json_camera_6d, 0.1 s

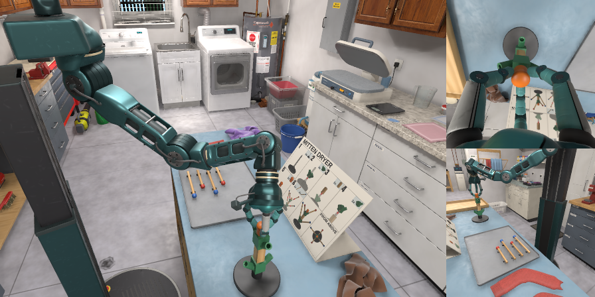R 113 224 774, 0 85 52, 5 -52 85, 29, tips 0 -22 152, 19 11 152, -20 11 153. Base. Camera 834, 1 -85 -52
{"arm": {"position": [0.113, 0.224, 0.774], "rotation": [-0.999, -0.030, 0.045, 0.054, -0.521, 0.852], "gripper": 0.029, "thumb": [0.000, -0.022, 0.152], "index": [0.019, 0.011, 0.152], "middle": [-0.020, 0.011, 0.153]}, "base": [0.000, 0.000, 0.000]}

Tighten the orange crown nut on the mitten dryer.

{"arm": {"position": [0.113, 0.224, 0.774], "rotation": [-0.930, -0.197, 0.311, 0.368, -0.482, 0.795], "gripper": 0.014, "thumb": [0.000, -0.013, 0.148], "index": [0.006, 0.004, 0.145], "middle": [-0.006, 0.003, 0.146]}, "base": [0.000, 0.000, 0.000]}
